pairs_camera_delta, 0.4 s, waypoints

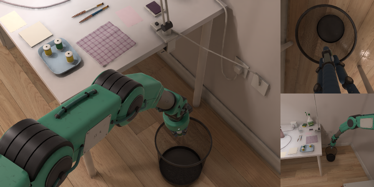R 166 161 1752, 16 41 90, 13 89 -43, 26. Camera 1935, -3 -57 -82

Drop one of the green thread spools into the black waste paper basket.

position x=+22 y=+23 z=+57 rotation rx=+1.9 ry=+1.1 rz=-0.9 grip=-8
